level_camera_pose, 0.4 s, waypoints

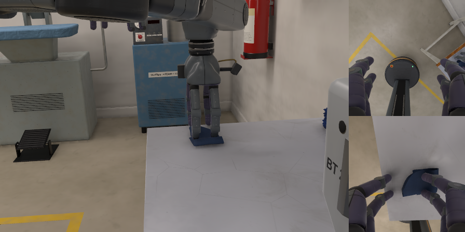R 57 309 829, 0 100 -1, 5 -1 -100, 69, tips 22 -44 176, 22 44 175, -22 45 175, -22 -44 176. L -177 77 1107, 0 100 0, 75 0 -66, 151, tips 22 88 176, 22 -88 176, -22 -88 176, -22 88 176. Camera 330, -1 32 95, 100 4 0
R514577457500600499505499400069t500500500i500500500m500500500r500500500 L456519527500600500575500434151t500500500i500500500m500500500r500500500

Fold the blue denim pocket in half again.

R514577466500600500505500400068i500499500m500499500
